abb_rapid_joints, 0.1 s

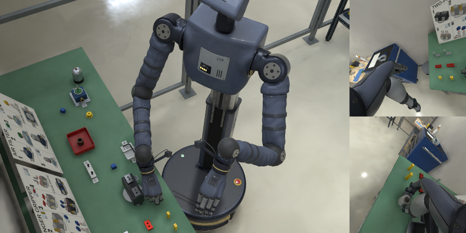R joints 22 12 -38 79 34 -55 -19, 527 -29 32, 0 0 -100, 65 76 0, 23, tips 15 27 125, 24 65 126, 6 65 126, -10 40 65, -21 39 59. L joints 34 22 -19 114 20 -103 27, 554 199 305, 0 0 -100, -100 0 0, 96, tips 15 12 123, 21 -106 124, 4 -106 125, -13 -107 122, -28 -104 102. Torso joints 938. Base. Camera 1194 387 1658, -53 -27 -80, -48 88 2
T_ROB_R: MoveAbsJ [22.2,12.3,-38.3,79.4,33.9,-54.8,-18.8], vmax, fine, tool0;
T_ROB_R: g_MoveTo 23.0;
T_ROB_R: Set_thumb [14.9,27.0,124.7];
T_ROB_R: Set_index [24.1,65.0,125.8];
T_ROB_R: Set_middle [6.0,64.9,125.7];
T_ROB_R: Set_ring [-9.8,40.2,65.2];
T_ROB_R: Set_little [-21.4,39.2,59.3];
T_ROB_L: MoveAbsJ [33.9,22.4,-19.4,114.2,20.5,-102.5,26.6], vmax, fine, tool0;
T_ROB_L: g_MoveTo 96.0;
T_ROB_L: Set_thumb [15.0,12.0,123.1];
T_ROB_L: Set_index [21.1,-105.7,124.2];
T_ROB_L: Set_middle [4.0,-106.2,125.3];
T_ROB_L: Set_ring [-12.6,-106.9,121.5];
T_ROB_L: Set_little [-28.2,-104.4,102.2];
Set_torso [938.2];
Set_base [0.0,0.0,0.0];

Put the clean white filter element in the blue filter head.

T_ROB_R: MoveAbsJ [22.7,13.1,-37.8,83.8,33.6,-58.7,-16.7], vmax, fine, tool0;
T_ROB_R: g_MoveTo 6.8;
T_ROB_R: Set_thumb [18.9,59.0,111.7];
T_ROB_R: Set_index [21.1,49.0,119.8];
T_ROB_R: Set_middle [5.0,50.9,118.7];
T_ROB_R: Set_ring [-9.8,40.0,62.7];
T_ROB_R: Set_little [-20.4,39.2,56.3];
